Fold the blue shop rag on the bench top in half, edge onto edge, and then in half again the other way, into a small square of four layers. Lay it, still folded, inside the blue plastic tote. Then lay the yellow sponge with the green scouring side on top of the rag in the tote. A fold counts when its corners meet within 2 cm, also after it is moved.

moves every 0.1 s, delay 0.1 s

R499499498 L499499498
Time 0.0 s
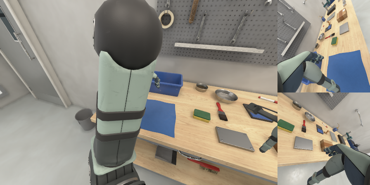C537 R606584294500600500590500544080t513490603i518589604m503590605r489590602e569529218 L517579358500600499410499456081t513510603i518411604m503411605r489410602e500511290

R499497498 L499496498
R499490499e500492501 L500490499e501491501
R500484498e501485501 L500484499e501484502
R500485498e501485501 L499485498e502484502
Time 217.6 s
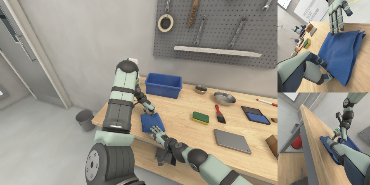C537 R530651329487597519467477592025t546587563i523621581m504629586r485623580e578583240 L521646376502600500404502528012t513478603i513445604m505463559r492466553e492550344

R499499499 Lt500501501i500499501r500500498
Lm500500498r500500498
L500501499500499499500t500504501i500496501m500500501r500500499
L501500499499498498500i499496501m500501503r500500503
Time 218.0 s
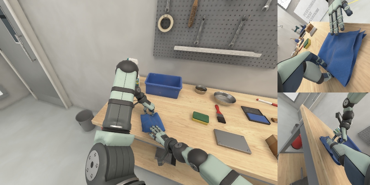C537 R530651329487597519467477592025t546587563i523621581m504629586r485623580e578583240 L521646376502600500404502528011t513478604i513445604m505463557r492466551e492550344

L501500499499498499500t500508501i499491501m500501504r500500505
L502501499500498500500t500504501i499495501m500501503
Lt499507500i499493500m500500502
L501501498500499501500t499505500i500497500m500499502
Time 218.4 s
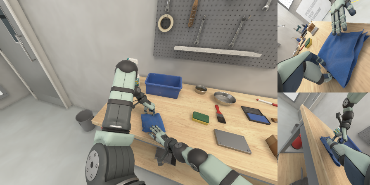C537 R530651329487597519467477592025t546587563i523621581m504629586r485623580e578583240 L522646376504600499403504525018t513482604i513438605m505464560r492466555e491550344

L501501498500499500500t499508500i500493500
L501501499500499500500t499512500i500490500
Lt499515500i500487500m500500501
Lt499515499i500489499
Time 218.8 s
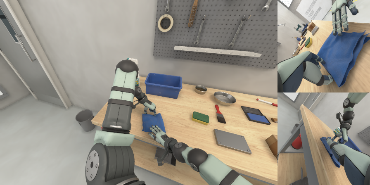C537 R530651329487597519467477592025t546587563i523621581m504629586r485623580e578583240 L523646376503600499403503523029t512488604i512431605m505463562r492466556e492549344

Lt500512499i500492499
Li501500500
Lt501492501i501510501m500500499r500500499
Lt502475499i502524499m500500497r500500498
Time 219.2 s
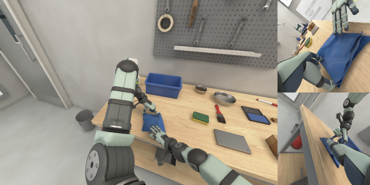C537 R530651329487597519467477592025t546587563i523621581m504629586r485623580e578583240 L523646376503600499403503523045t512500603i513423605m505463563r492466556e492549344

Lt503460493i503536493
L500501498t504459489i504535489m500500497r500500497
Lt502473491i502523491m500500497
Lt500492498i498506498r500500498
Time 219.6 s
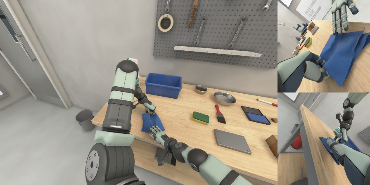C537 R530651329487597519467477592025t546587563i523621581m504629586r485623580e578583240 L523647376503600499403503523000t514468600i517454601m505463560r492466554e492549344

Lt499498501i495500501m500500497r500500498
Lt501501502i499499502r500500498
Lt501503502i499497502m500500497r500500498
Li499497502r500500498
